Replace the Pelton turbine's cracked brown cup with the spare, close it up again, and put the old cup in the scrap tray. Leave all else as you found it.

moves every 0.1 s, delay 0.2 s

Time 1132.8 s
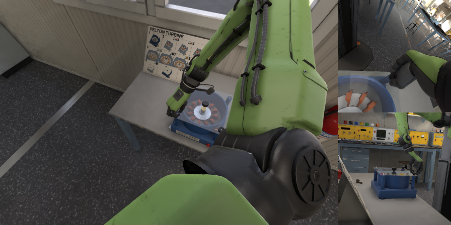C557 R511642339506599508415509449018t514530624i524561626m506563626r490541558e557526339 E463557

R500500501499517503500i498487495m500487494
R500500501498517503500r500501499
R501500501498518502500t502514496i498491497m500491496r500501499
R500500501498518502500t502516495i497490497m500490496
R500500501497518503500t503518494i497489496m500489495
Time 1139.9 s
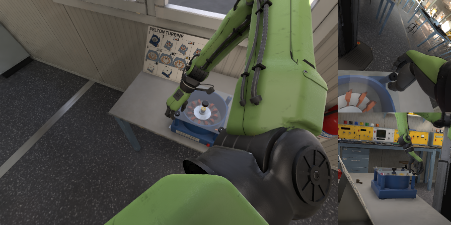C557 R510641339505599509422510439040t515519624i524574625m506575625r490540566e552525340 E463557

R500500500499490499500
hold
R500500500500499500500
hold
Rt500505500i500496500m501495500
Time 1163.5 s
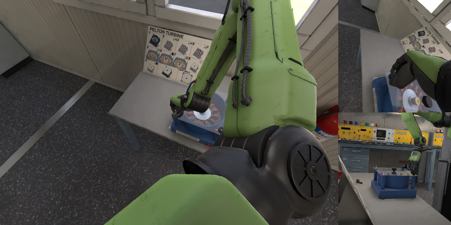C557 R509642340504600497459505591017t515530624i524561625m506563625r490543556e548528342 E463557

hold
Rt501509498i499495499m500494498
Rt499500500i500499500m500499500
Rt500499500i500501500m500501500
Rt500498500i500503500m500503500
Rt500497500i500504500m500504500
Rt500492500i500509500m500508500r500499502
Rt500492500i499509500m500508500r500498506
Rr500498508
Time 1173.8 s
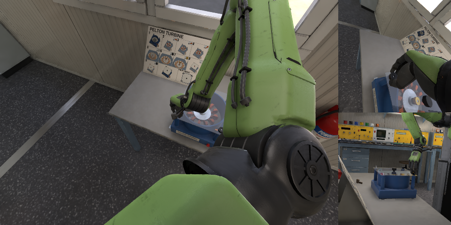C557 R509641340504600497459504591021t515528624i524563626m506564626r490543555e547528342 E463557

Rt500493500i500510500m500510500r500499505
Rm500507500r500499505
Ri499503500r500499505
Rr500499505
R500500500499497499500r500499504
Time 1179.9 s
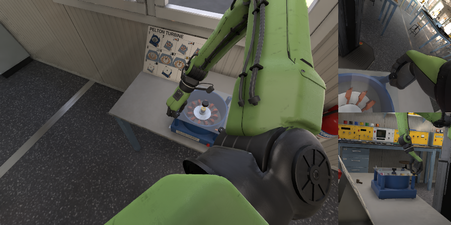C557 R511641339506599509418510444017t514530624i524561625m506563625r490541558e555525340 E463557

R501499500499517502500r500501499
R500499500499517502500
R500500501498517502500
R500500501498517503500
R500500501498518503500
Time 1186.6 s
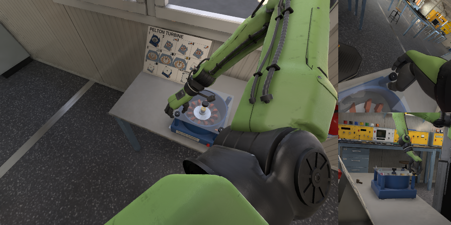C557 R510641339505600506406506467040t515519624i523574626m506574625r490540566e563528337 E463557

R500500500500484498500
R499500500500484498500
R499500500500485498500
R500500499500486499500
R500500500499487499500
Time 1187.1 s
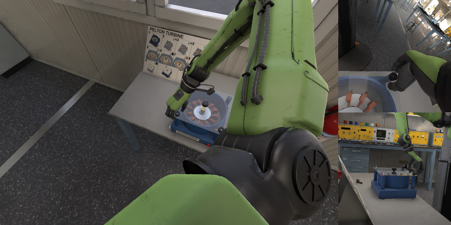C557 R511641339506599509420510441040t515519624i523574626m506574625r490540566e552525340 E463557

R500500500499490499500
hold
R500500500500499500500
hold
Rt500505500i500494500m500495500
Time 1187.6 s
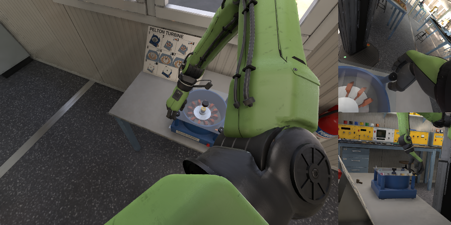C557 R511642339505599509431510428040t515519624i523574626m506574625r490540566e547524341 E463557

hold
Ri500494500m500495500
Rt500503501i500494500m500494500
Rt500503501i500494500m500495500
Rt500504500i500494500m500494500
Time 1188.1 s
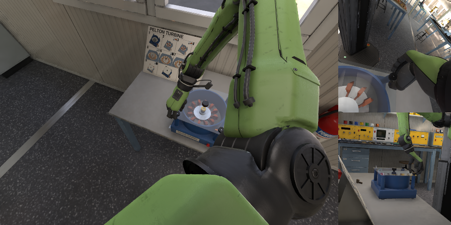C557 R511642339505599509431510428029t515524624i523567626m506569626r490540566e547524341 E463557

Rt500506500i500493500m500499500
Rt500506499i500499499
Rt500502499i500497499m500497499
Rt501509497i499493497m500493497r500500499
Rt501516495i498488497m499489496r500500497
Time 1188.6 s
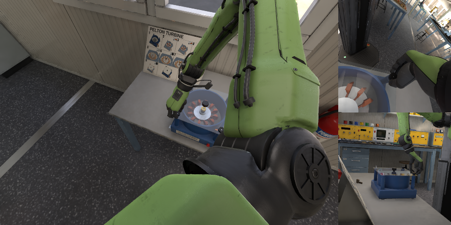C557 R511641339505599509431510428020t515529624i524563626m506565626r490540565e547524341 E463557

Rt502521493i498486496m499487495
R500499500501503500500r500500497
R500499501501508500500i498488496m500489496r500500497
R500499501501512501500
R499499500501514501500m500489495r500500497
R499499500500515502500
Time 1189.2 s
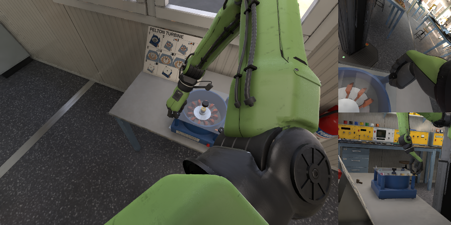C557 R511642339506599509426511434017t514530624i525560626m506563626r490540561e551525341 E463557

R499499501500515502500r500501497
R499499501500516502500
R500499501499517502500t503514496i497491497m500492497
R500499501499517502500t503516495i497490496m500491496r500501499
R500499501498517502500t504518495i497489496m500490496
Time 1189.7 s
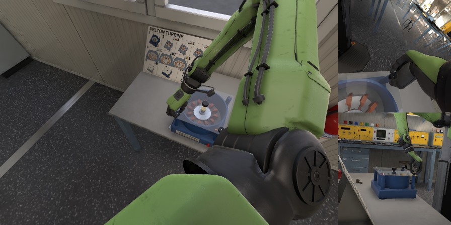C557 R510641339505600508410508456017t514530624i525560626m506563626r490541557e561527338 E463557

R500500501498518503500t504520493i498487495m499488495r500501499
R500500501498518503500r500501499
R500500501497518503500t503517495i498489496m499490496
R500501501497518502500t502513496i497490496m500492496
R500501501498519502500t503515496i497489496m500490496
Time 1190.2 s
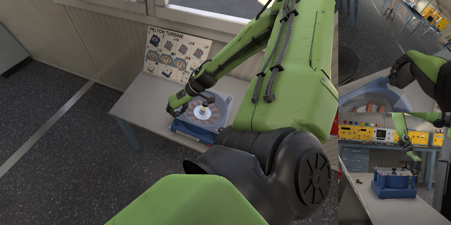C557 R510641339502600503401502487017t515531624i525561626m506563626r490543556e572532334 E463557

R500502501498519501500t502513497i497490497m500492497
R500502500499519501500t502516495i498489496m500491496
R500502500502519500500t502515496i498490497m500492497
R501501500502518499500t503518494i498489496m500491496
R501500500500518500500t503520494
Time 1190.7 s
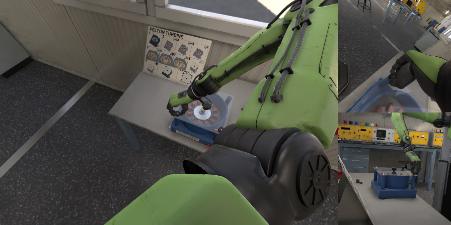C557 R509642340500600499402500521017t515529624i524560625m506563625r490543556e579536331 E463557

R501499500498518500500i497488496m500490496
R501499501497518501500
R501499501496518500500t503517495i498489496m500491496
R500498501496518499500t503519494i498487495m499489495
R500499501496517497500t502516495i498488496m499490496
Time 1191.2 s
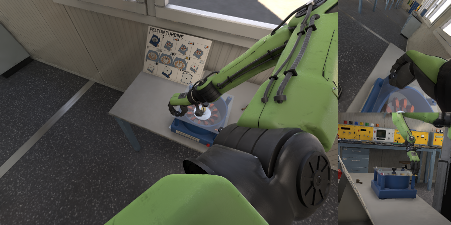C557 R509641340500600497415501552017t515530624i524561626m506563626r490543556e580537329 E463557

R499499501497517495500t502518494i497487495
R499499501499516495500t502519494i496486495m500489496
R499500500501516496500
R500500500502516497500t501520493i497486495
R500500499503515498500m500490496
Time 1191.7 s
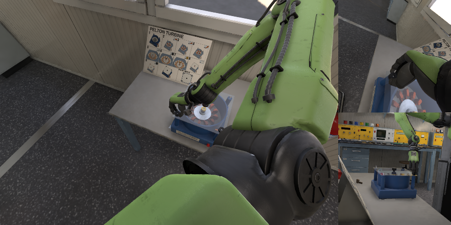C557 R510641340504600492435509575017t516530624i524561626m506563625r490543556e565530337 E463557

R500500499504514499500
R501500498504513500500
R501501498503510500500
hold
hold
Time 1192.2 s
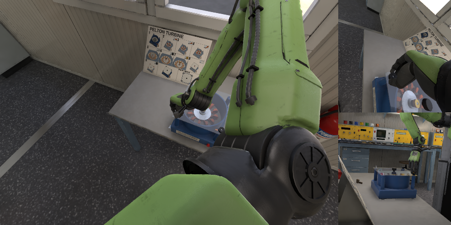C557 R509641340504600496457505590017t516530624i524561626m506563626r490543556e549528342 E463557

R501500499500500500500
hold
Rt500510497i498493498m500495498
Rt500501500i500501500m500499500
Rt500499500i500502500m500501500
Rt500498500i500503500m500503500
Rt500497500i500503500m500504500
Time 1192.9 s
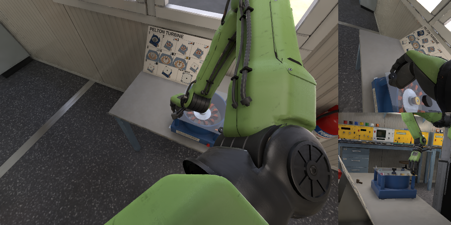C557 R509641340503600497459504591020t516529625i525563626m507564626r490543556e548528342 E463557

Rt500493500i500509499m500508499r500499503
Rt500492500i499512499m500509499r500499505
Rt499494500i499508499m500506499r500499505
Ri499503500r500499506
Ri500499500r500499505
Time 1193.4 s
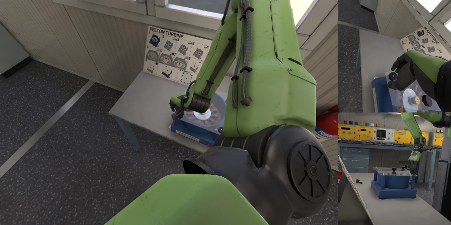C557 R509641340504600497459504591039t516521624i524575625m507574625r490542560e548528342 E463557

R500500500499497499500r500499504
R499500500498492499500
R499499501497488499500r500500501
R500499501496486500500
R500500500496486501500
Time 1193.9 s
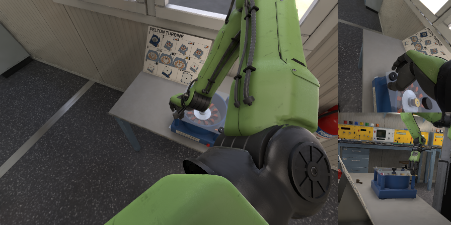C557 R509641340506600495450507586040t515519624i524574625m507574625r490540565e553528341 E463557

R501500500497485503500
R501499500498484504500
R501499500500484505500
R501499500503484505500
R500500499504483504500
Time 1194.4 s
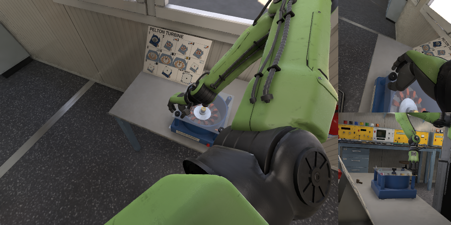C557 R509641340503600492428508569040t515519624i524574625m507574625r490540566e572533334 E463557

R499501499505482502500
R499502499505482501500
R499502499503482500500
R500502500502482499500
R500501500501482500500
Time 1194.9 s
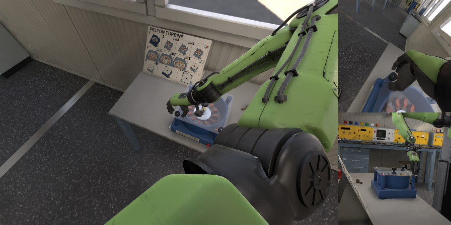C557 R509642340500600500409500542040t515519624i524574625m507574625r490540566e581538329 E463557

R500500500499482501500
R500499500498482501500
R500499500499482500500
R500499500501481499500
R499499499502481498500
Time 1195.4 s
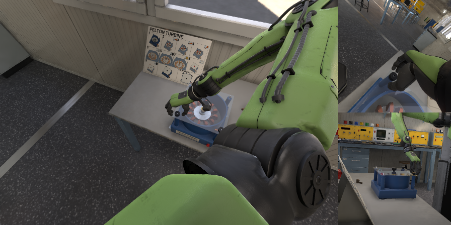C557 R510642340499600499401500513040t515519624i524574625m507574625r490540566e578536331 E463557

R499499499503482497500
R499499499503482497500
R500499500503482497500
R500500499502483497500
R500500499502483497500
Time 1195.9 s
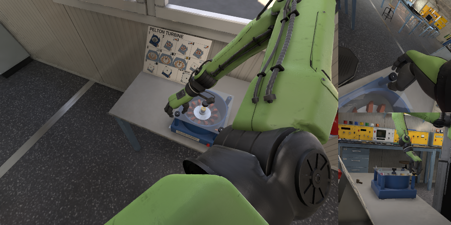C557 R510641339503600504402504479040t515519624i524574625m507574625r490540566e570530335 E463557

R500499500502483498500
R499499500501484498500
R500500499500484498500
R500500499500485498500
R499500500500485498500
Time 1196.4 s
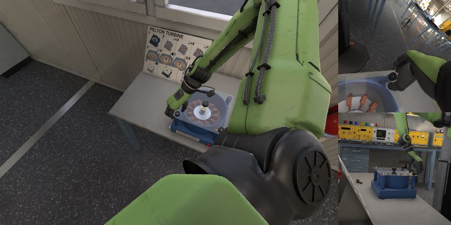C557 R510641339505599509413509451040t515519624i524574625m507574625r490540566e559526339 E463557

R499500500500486499500
R500500500499486499500
R500500500499490499500
hold
R500500500500499500500
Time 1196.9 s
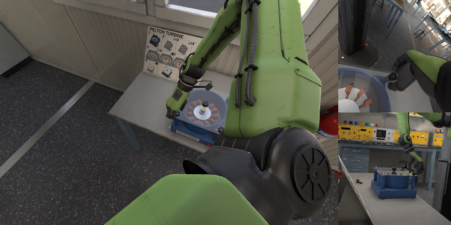C557 R511641339506599509430510429040t515519624i524574625m507574625r490540566e547524341 E463557

Rt500505500i500496500m500496500
Ri500495500
Rt500505500m500495500
Rt500505500i500495500m500495500
Rt500504500i500495500m500495500
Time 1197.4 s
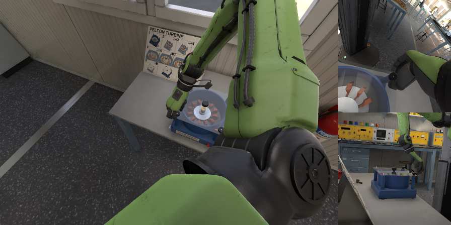C557 R511641339505599509431510428031t515524624i524570625m507570625r490540566e547524341 E463557

Rt500504500i500495500m500495500
Rt500504500i500495500m500495500
Rt500502500i500495500m500495500
R500500499500501500500t500499500i500495500m500501500
R500500500501505500500t500505499i499498500m500498499
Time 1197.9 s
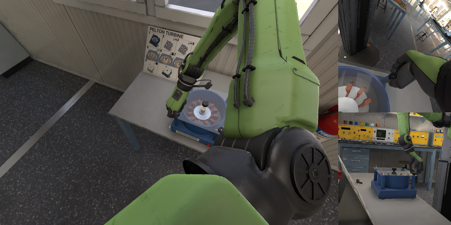C557 R511641339505599509431510428021t515528625i524563626m507564626r490540566e547524341 E463557

R500500501501510501500t501515496i499496498m499494497r500500498
R501500501501514501500t502521493i498493497m499491496r500500497
R501500500500515501500t502516495i499494497m499493497
R500499500500515502500i499492498m500492498r500500497
R499499499500515502500r500500497
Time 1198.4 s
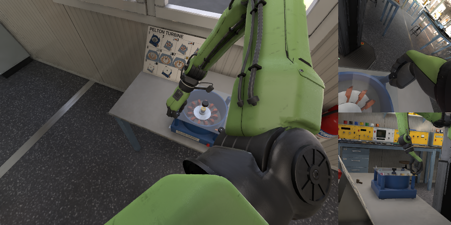C557 R510641339506599509419510442018t515531624i524563625m506564625r490541563e553525340 E463557

R500499499500516502500t502515496m500491497
R500500500499516502500t502516495i498492497r500500497
R500500500498517502500t503517495i498491497
R500500500498517502500t503518494m500490496r500501497
R500500500498518503500t503519494
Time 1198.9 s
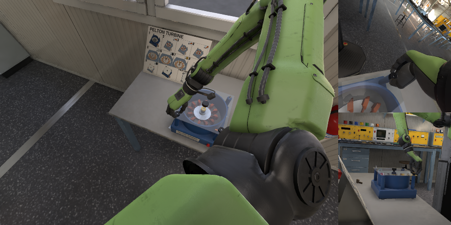C557 R510641339504600506405506468017t514530624i524562625m506564625r490541559e565528337 E463557

R500500500497518503500i498490497
R500501500497518503500t504520493m500489495r500501499
R500501500497518502500i498489496
R500502500498519502500r500501499
R500502500499519501500
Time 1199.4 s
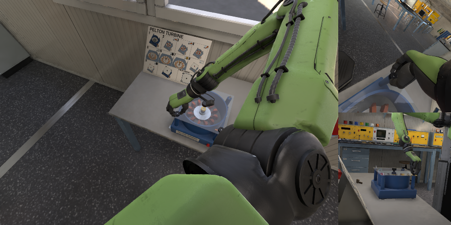C557 R510642339501600500400501500017t514531624i524562625m507564625r490542556e575533333 E463557

R500502500500518500500
R500502500502518499500
R500501500501519499500
R501500500499519500500
R501499500498518501500
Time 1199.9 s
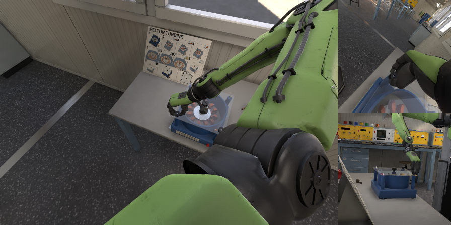C557 R509642340501600500406501534017t514530624i524561625m507563625r490543556e580537330 E463557

R501499500497518501500
R501499500495518499500
R500499501495517498500
R499499501496516496500
R499499501498516495500
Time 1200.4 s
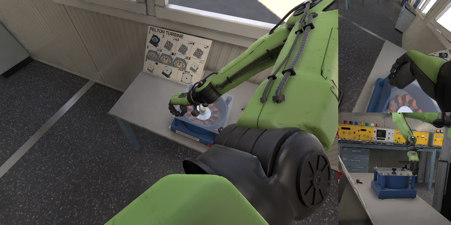C557 R509641340500600493422504563017t515531624i525562625m507564625r490543556e577535331 E463557

R499499500500516495500
R499499500502516496500
R499499499503515497500
R499500499503515498500
R499500499504514500500
